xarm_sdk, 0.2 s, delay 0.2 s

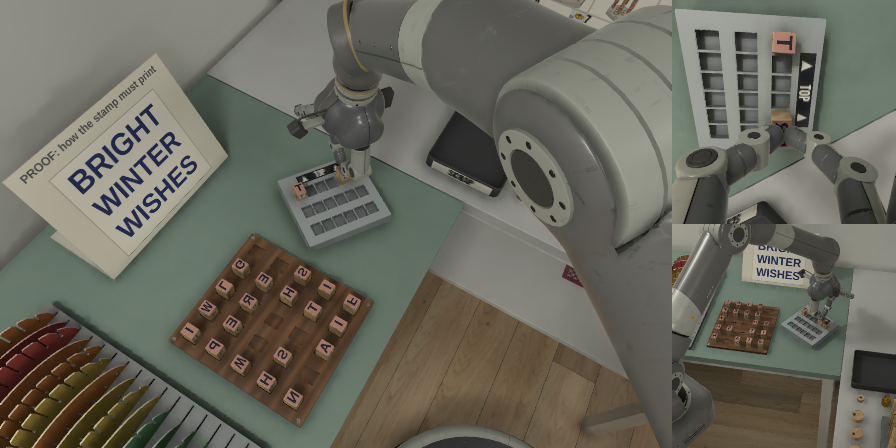R 727 -34 70, 7 0 -100, 99 -9 7, 0, tips 0 -13 175, 30 120 161, 0 10 178, -30 125 157. Camera 310 263 749, 40 -28 -87, -51 -86 5
arm.set_servo_cartesian([726.9, -33.9, 70.3, 176.0, -0.2, 84.8])
arm.set_gripper_position(0)
arm.move_thumb(0.0, -12.6, 175.4)
arm.move_index(30.3, 120.0, 161.1)
arm.move_middle(0.0, 9.6, 178.0)
arm.move_ring(-30.3, 124.6, 157.1)

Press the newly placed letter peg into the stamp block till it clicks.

arm.set_servo_cartesian([727.0, -33.8, 64.6, 176.0, -0.2, 84.8])
arm.move_thumb(0.0, 3.8, 168.3)
arm.move_index(30.3, 120.5, 160.6)
arm.move_middle(0.0, -15.3, 165.0)
arm.move_ring(-30.3, 119.1, 161.6)
